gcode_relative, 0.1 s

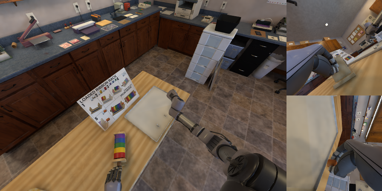R 460 -634 56, -1 -75 -66, 100 -1 -1, 19, tips 15 30 124, 22 63 125, 5 65 125, -12 58 121, -31 59 109. L 338 22 61, 64 -56 -53, -40 35 -85, 0, tips 15 -41 124, 21 -51 125, 5 -49 125, -11 -51 122, -29 -52 110. Base. Head -42 52. Camera 216 -50 806, 46 -41 -79, -67 -74 0

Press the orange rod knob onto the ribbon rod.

T1 G91 G1 X2.2 Y13.1 Z1.4 A2.6 B1.4 C1.5 S4.3
T2 G91 G1 X0.0 Y0.0 Z0.0 A0.0 B0.0 C0.0 S0.4
